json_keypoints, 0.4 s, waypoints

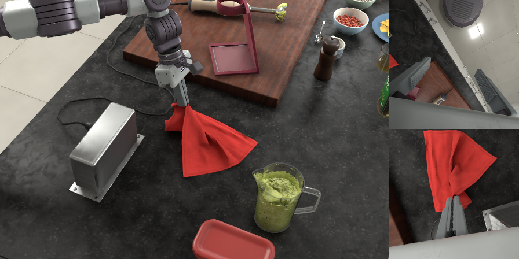R 659 -450 79, 13 -32 -94, -73 -67 13, 2. L 446 -13 318, 0 0 -100, 0 100 0, 104. Camera 325 -1323 1025, 26 62 -74, 93 -36 2
{"right": {"points": [643.5, -411.7, 191.8, 667.0, -442.6, 77.8, 651.2, -457.2, 80.5]}, "left": {"points": [446.0, -13.0, 437.5, 445.9, 49.2, 317.6, 445.9, -74.8, 317.4]}}

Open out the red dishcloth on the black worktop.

{"right": {"points": [666.5, -377.0, 122.9, 706.4, -410.6, 12.3, 670.6, -441.5, 19.0]}, "left": {"points": [446.5, -13.6, 437.2, 446.4, 48.5, 317.2, 446.5, -75.5, 317.2]}}
